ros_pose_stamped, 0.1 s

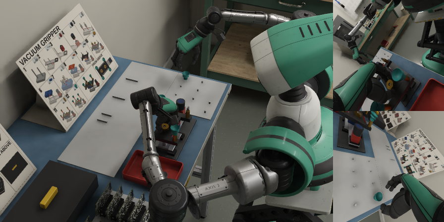R 505 -355 71, 7 -8 -99, 70 71 0, 44, tips 15 18 124, 23 77 125, 6 76 125, -10 40 66, -21 39 59. L 439 47 110, 15 -6 -99, 33 94 0, 25, tips 15 -27 125, 24 -68 126, 6 -68 125, -10 -40 61, -21 -39 55. Base. Camera 28 1088 1169, 27 -70 -66, -93 -37 0
right_pose: {position: {x: 0.5055, y: -0.3548, z: 0.0710}, orientation: {x: 0.379, y: 0.924, z: -0.023, w: 0.050}}
right_gripper: {position: 0.0438}
right_thumb: {thumb_x: 0.0154, thumb_y: 0.0175, thumb_z: 0.1239}
right_index: {index_x: 0.0234, index_y: 0.0765, index_z: 0.1252}
right_middle: {middle_x: 0.0060, middle_y: 0.0761, middle_z: 0.1252}
right_ring: {ring_x: -0.0095, ring_y: 0.0401, ring_z: 0.0662}
right_little: {little_x: -0.0213, little_y: 0.0395, little_z: 0.0595}
left_pose: {position: {x: 0.4387, y: 0.0465, z: 0.1104}, orientation: {x: 0.166, y: 0.983, z: -0.015, w: 0.078}}
left_gripper: {position: 0.0254}
left_thumb: {thumb_x: 0.0152, thumb_y: -0.0275, thumb_z: 0.1245}
left_index: {index_x: 0.0241, index_y: -0.0681, index_z: 0.1261}
left_middle: {middle_x: 0.0059, middle_y: -0.0676, middle_z: 0.1255}
left_ring: {ring_x: -0.0097, ring_y: -0.0399, ring_z: 0.0610}
left_little: {little_x: -0.0213, little_y: -0.0390, little_z: 0.0549}
base: {forward: 0.0000, left: 0.0000, turn_left: 0.000}

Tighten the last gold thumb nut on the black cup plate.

right_pose: {position: {x: 0.5056, y: -0.3551, z: 0.0705}, orientation: {x: 0.379, y: 0.924, z: -0.023, w: 0.050}}
right_gripper: {position: 0.0440}
right_thumb: {thumb_x: 0.0153, thumb_y: 0.0181, thumb_z: 0.1239}
right_index: {index_x: 0.0233, index_y: 0.0766, index_z: 0.1251}
right_middle: {middle_x: 0.0068, middle_y: 0.0758, middle_z: 0.1251}
right_ring: {ring_x: -0.0095, ring_y: 0.0401, ring_z: 0.0663}
right_little: {little_x: -0.0215, little_y: 0.0392, little_z: 0.0589}
left_pose: {position: {x: 0.4378, y: 0.0454, z: 0.1104}, orientation: {x: -0.063, y: 0.995, z: 0.004, w: 0.080}}
left_gripper: {position: 0.0301}
left_thumb: {thumb_x: 0.0153, thumb_y: -0.0254, thumb_z: 0.1245}
left_index: {index_x: 0.0241, index_y: -0.0693, index_z: 0.1260}
left_middle: {middle_x: 0.0059, middle_y: -0.0693, middle_z: 0.1254}
left_ring: {ring_x: -0.0098, ring_y: -0.0399, ring_z: 0.0604}
left_little: {little_x: -0.0210, little_y: -0.0390, little_z: 0.0551}
base: {forward: 0.0000, left: 0.0001, turn_left: 0.000}
